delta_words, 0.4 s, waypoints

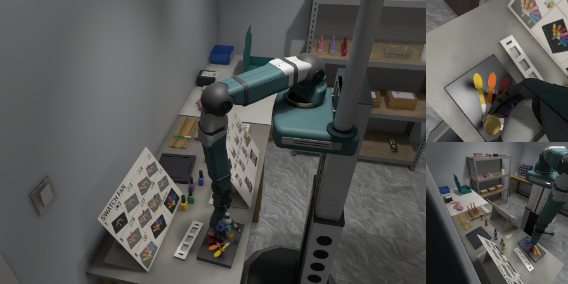R 38 1114 887, 59 80 -10, -79 60 13, 60, tips 15 9 124, 24 85 126, 6 83 124. Base. Camera 1193, -2 60 80, 100 3 0

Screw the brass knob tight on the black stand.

R right 1 up 23 tipaway 0 open 1t500500500i500501500m500502501 B500500500
